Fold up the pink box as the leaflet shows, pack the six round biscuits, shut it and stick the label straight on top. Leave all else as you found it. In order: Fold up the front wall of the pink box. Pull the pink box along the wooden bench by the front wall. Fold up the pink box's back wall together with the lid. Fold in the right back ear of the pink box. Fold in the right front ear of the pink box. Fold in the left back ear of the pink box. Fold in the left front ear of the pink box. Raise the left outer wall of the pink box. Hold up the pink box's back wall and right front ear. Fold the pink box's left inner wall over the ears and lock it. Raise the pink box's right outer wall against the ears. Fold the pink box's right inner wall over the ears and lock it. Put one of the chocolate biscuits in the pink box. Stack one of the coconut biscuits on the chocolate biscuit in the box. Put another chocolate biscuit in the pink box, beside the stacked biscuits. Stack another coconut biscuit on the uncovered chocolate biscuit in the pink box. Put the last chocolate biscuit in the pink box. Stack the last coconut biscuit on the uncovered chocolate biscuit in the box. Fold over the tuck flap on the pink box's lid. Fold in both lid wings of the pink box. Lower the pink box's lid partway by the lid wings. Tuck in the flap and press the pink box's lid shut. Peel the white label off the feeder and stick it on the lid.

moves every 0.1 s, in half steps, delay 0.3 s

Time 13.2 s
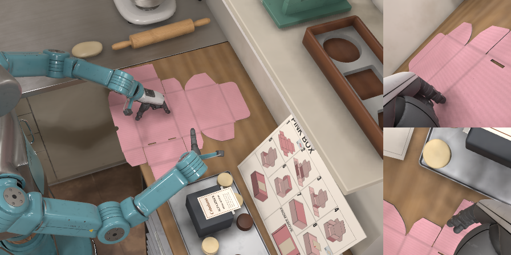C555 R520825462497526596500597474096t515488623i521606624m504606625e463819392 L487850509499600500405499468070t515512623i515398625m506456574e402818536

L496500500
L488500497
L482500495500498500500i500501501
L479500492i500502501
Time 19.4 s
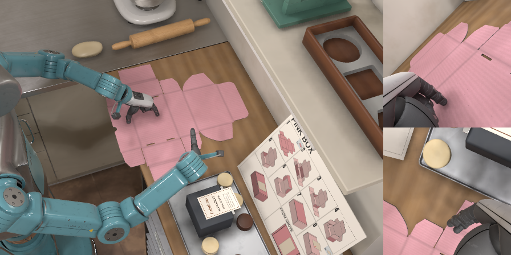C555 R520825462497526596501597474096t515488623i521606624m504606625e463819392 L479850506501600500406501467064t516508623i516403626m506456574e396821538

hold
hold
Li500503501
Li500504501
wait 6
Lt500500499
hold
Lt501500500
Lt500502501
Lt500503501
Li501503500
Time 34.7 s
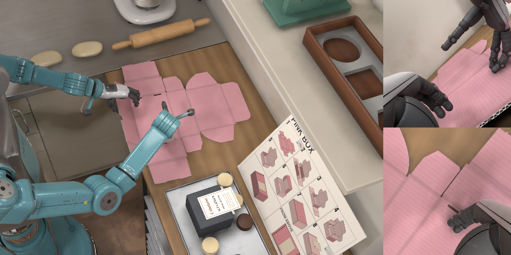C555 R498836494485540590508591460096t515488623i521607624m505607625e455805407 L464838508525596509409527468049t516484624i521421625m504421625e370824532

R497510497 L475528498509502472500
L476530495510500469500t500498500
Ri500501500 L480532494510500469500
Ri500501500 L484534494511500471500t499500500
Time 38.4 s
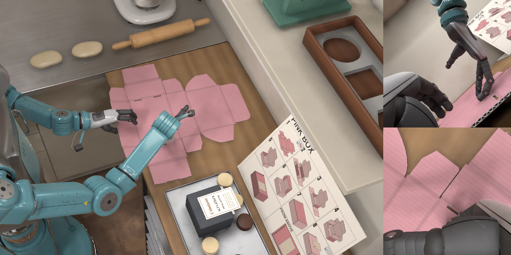C555 R498837494485541590508591460095t592494596i521601626m504605626e455806407 L465844492563576519428566478050t515486624i521421625m504421625e355834515

Rt508505490 L511488504496500515500
Rt506504492 L513486505496500515500
Rt507504490 L513488505496500515500t500498500
Rt506504490 L515488504496500515500
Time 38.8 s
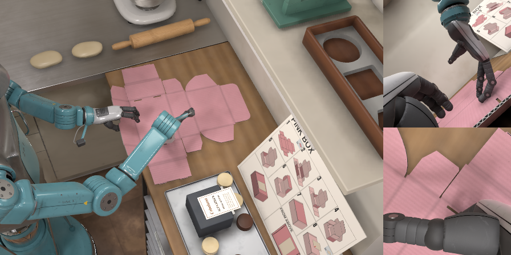C555 R498837494485541590508591460089t605499583i521601626m504605626e455806407 L467842493555582517422558476051t515487624i521421625m504421625e361833516

Rt506505489 L515488504496500515500t500496500
Rt506505489 L517490503496500515500
L518490505496500515500t501495500e538488507
L518490505496500515500t501494500
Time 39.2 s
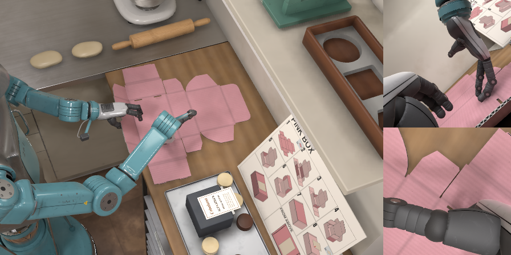C555 R498837494485541590508591460083t613505571i521602626m504605626e455806407 L469839493546587514416549474053t515488624i521421625m504421625e367832516

L518492505496500515500
L519492505495500513500t501493499
L520494506496500515500
L520494506496500515500t502492499
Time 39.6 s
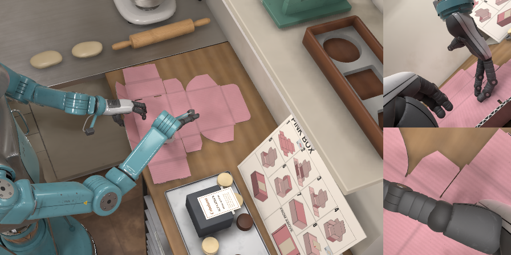C555 R498837494485541590508591460079t617509561i521602626m504605626e455805407 L472838494537592512412539473053t514489625i521421625m504421625e375830517

L522496506496500515500t502491499
L522496506497500512500t502491500
L515496504497498508500
R497510499 Lt503491500
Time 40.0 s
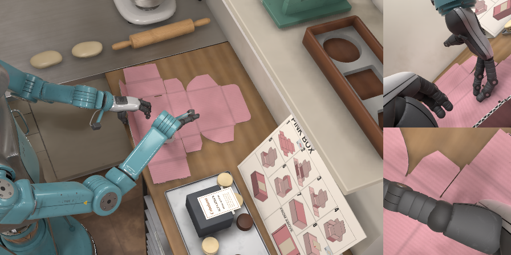C555 R498837494485541590508591460079t618509561i521602625m504604626e455805407 L475837495527596508408528472053t514488624i521421625m504421625e382827517

hold
hold
hold
hold
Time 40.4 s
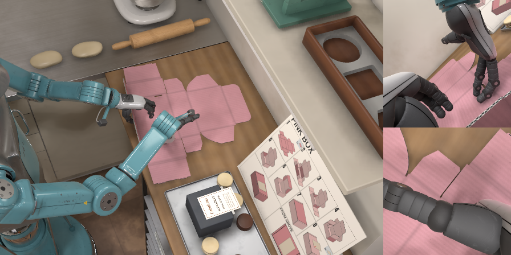C555 R498837494485541590508591460079t618509561i521602625m504604626e455805407 L477837496522597507407523471050t515486625i521421625m504421625e385826516

L504500500500500500500
L510500502498500505500t502493499e515490509
L517500503498500510500
L522500506497500512500e536478512
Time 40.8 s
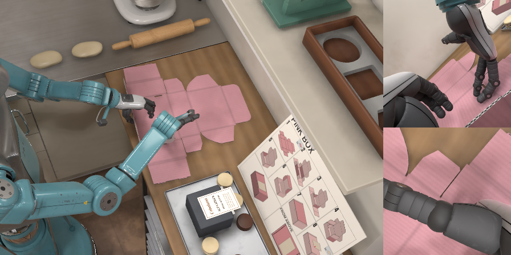C555 R497837494485541590508591460079t618509561i521602625m504605626e455805407 L477837496522597507407523472050t515485625i521421625m504421625e385826516

L522502506495500513500
L523504507496500515500t502494499e536474512
L522504506496500515500
L520504506495498513500e531472510
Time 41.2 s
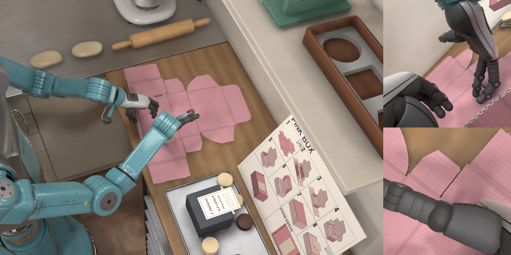C555 R497837494485541590508591460079t618509561i521602625m504605626e455806407 L480837497514599505405514472049t515485624i521421625m504421625e391823519

L518506505497498512500t501495500
L518508507498498510500
L516508506497500508500
L511504504
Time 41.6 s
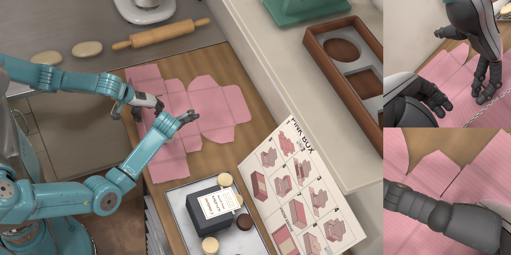C555 R497837494485541590508591460079t618509561i521602625m504605626e455806407 L484838497503600502404503471050t516485624i521421625m504421625e397817520

hold
hold
L496502500e499496512
L488500499
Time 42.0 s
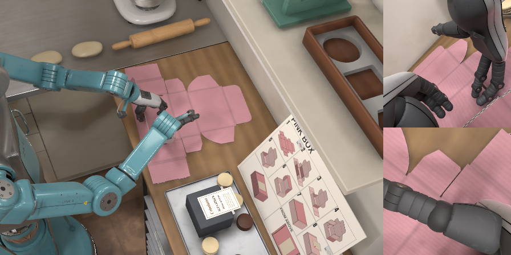C555 R497837494485541590508591460079t618509561i521602625m504605626e455806407 L485838498500600500404500471050t516486624i521421625m504421625e399816520

L483498497t500495499
L481500495e489504509
L478504494
L478504494t500497500
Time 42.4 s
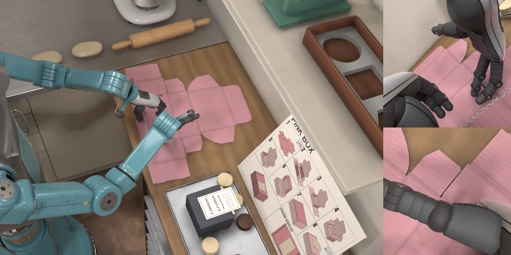C555 R497837494485541590508591460079t618509561i521602625m504605626e455806407 L483838497500600500404500471049t516484624i521421625m504421625e398816521

L478506494t500499500
L481508495
L488508497t500500501
hold
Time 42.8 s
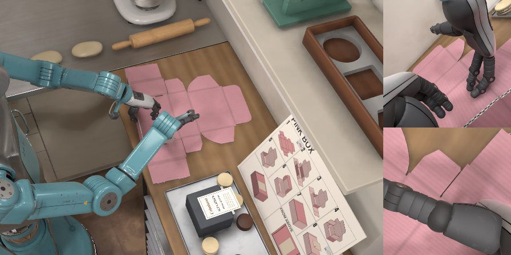C555 R497837494485541590508591460079t618509561i521602625m504605626e455806407 L478838496500600500404500471047t515483624i521421625m504421625e396817523

Lt500501500
hold
hold
hold
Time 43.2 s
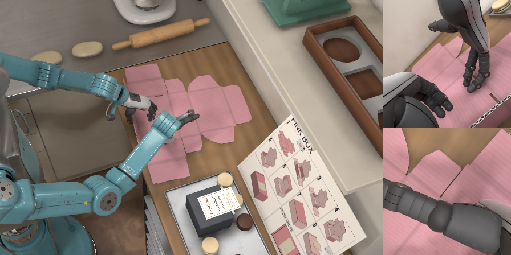C555 R497837494485541590508591460079t618509561i521602625m504605626e455806407 L477839495500600500404500471049t515485625i521421625m504421625e394818523

L494502501503504492500
L485504500505506482500
L479506498506504478500
L479504498505502476500
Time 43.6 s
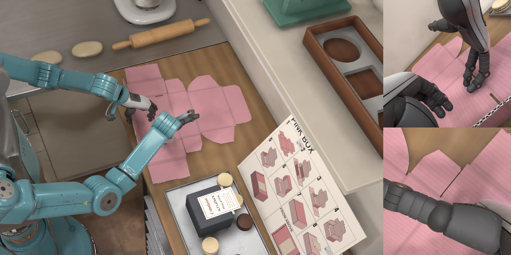C555 R498837494485541590508591460080t618509561i521602625m504605626e455806407 L476839495502600501404502472050t515486624i521421625m504421625e393819523

L481506495506502478500
L482506495506500478500
L489504496t500501500
L497502499502500495500
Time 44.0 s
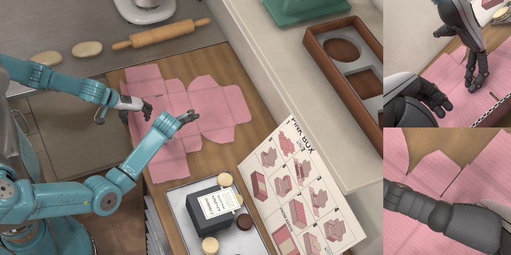C555 R497837494485541590508591460080t618509561i521602625m504605626e455806407 L473840495519598505405519475050t515485624i521421625m504421625e384823526

hold
hold
hold
hold
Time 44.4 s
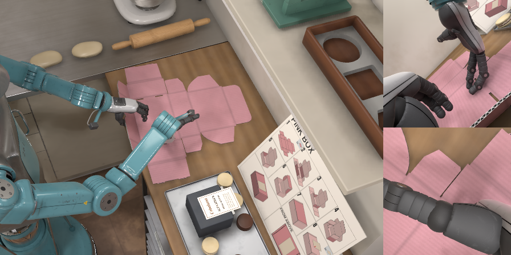C555 R497837494485541590508591460080t618509561i521603625m504605626e455806407 L472840495525597507407526475050t515486624i521421625m504421625e380824526

R497504499
R499498498
R500494500
R504492500
R514494502500494500500
R526498504500488500500
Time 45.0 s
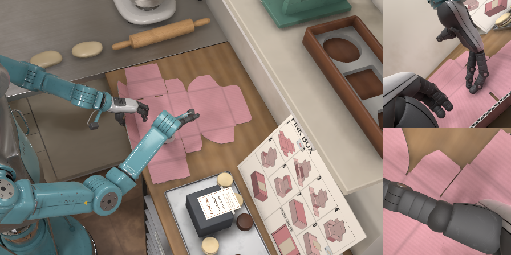C555 R497836494485541590507591460082t618509561i521603625m503609625e455805407 L472840495525597507407526475050t515486624i521421625m504421625e380824526

R532500508500486500500e522452521
R529500507500488500500
R519502503500492500500
R507506501e507486501
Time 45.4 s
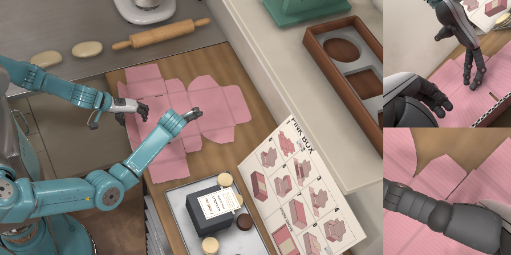C555 R502836495478541589510591460084t618509561i521603625m502612624e458799410 L472840495525597507407526475050t515486624i521421625m504421625e380824526

R500510500
R500514500
R501514502
R499514503
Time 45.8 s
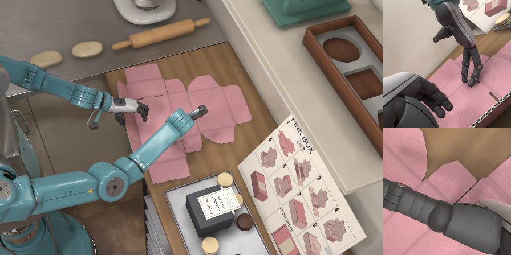C555 R504836495475541588511591461083t618509561i521603625m502610625e460794412 L472840494525597507407526475051t515486624i521421625m504421625e380824526

hold
R497512503
hold
hold
L508496503498500505500
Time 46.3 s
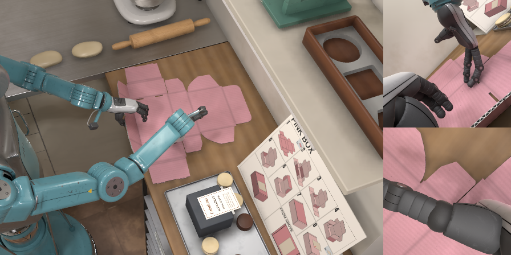C555 R504837495476542588511591460081t618509561i521603625m502606625e460794412 L472840494525597507407526475051t515486624i521421625m504421625e380824526

L515490504498500510500
L520486506497500512500
L523488507497500512500t500499500
L526492508496500511500
L526494508496500511500
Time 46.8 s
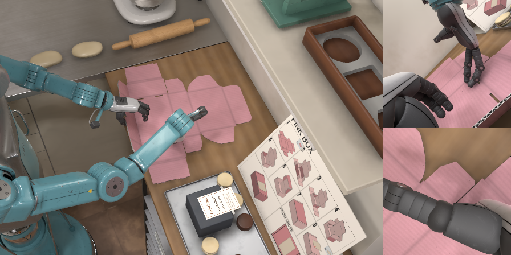C555 R504837495476542587511591460081t618509561i521604625m502606625e460794412 L474839495519598506405520475051t515487624i521421625m504421625e385823526

L526494508497500512500t500498500
L527496508499500512500t500497500
L527500506497500508500e527480497
R499510503 L526500504498500505500t501496500
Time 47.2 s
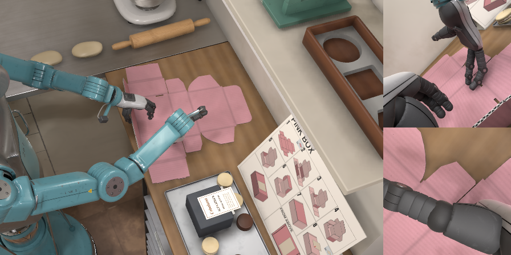C555 R504837495476542588511591460081t618509561i521604625m502606625e460794412 L477837496512599503404513474052t515488624i521421625m504421625e391820525

L525502507498500505500t502495500
L525506507498500505500
L523506507498500505500t502494500
L522508506498500505500
